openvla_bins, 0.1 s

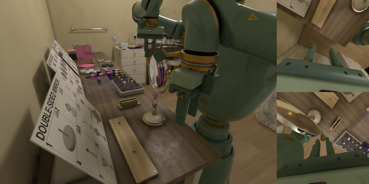R 52 -175 671, -2 89 46, -96 -14 25, 19. L 117 56 346, -2 89 46, 74 -30 61, 45. Camera 459, 2 -89 -45

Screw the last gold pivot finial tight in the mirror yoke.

127 128 128 129 93 110 44 128 128 128 128 128 128 103
